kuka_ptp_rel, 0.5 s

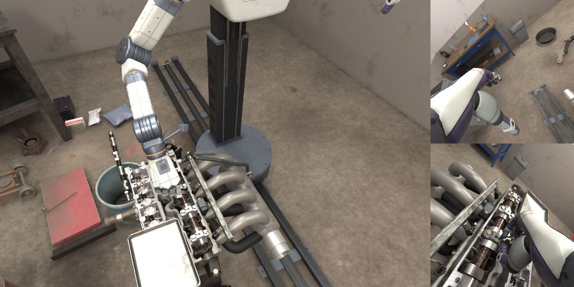R joints -15 39 10 90 48 -46 -12, 432 -478 735, -1 0 -100, 100 3 -1, 3, tips 14 34 106, 19 59 107, 7 44 64, -10 41 58, -22 41 52. L joints 88 3 -49 77 40 -110 50, 624 -14 1259, 0 0 -100, -100 0 0, 96, tips 15 12 123, 21 -106 124, 4 -106 125, -13 -107 122, -28 -104 102. Torso joints 751. Base. Camera 920 -563 1474, -61 29 -74, 44 90 -1

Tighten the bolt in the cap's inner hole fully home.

R: PTP_REL {A1 9.55, A2 8.21, A3 -9.06, A4 -14.25, A5 34.23, A6 -11.34, A7 -51.57}
R: GRIP(3.0)
R: SET_thumb({thumb_x 0.9, thumb_y 0.3, thumb_z 0.3})
R: SET_index({index_x -1.2, index_y 1.5, index_z 0.2})
R: SET_middle({middle_x 0.0, middle_y -1.1, middle_z 0.6})
R: SET_little({little_x 1.0, little_y -0.3, little_z 1.2})
L: PTP_REL {A1 -0.02, A2 0.12, A3 0.08, A4 0.57, A5 0.05, A6 -0.33, A7 0.23}
